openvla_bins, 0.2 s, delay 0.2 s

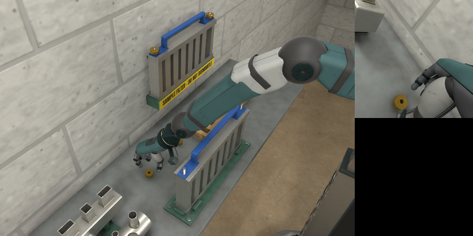R -94 162 1006, 0 74 67, -96 -19 20, 29, tips 15 16 125, 15 77 126, 6 44 74. Base. Camera 844, 0 -74 -67

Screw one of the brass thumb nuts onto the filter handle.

128 137 136 128 128 128 77 128 128 128 128 128 128 128 128 128 128 128 128
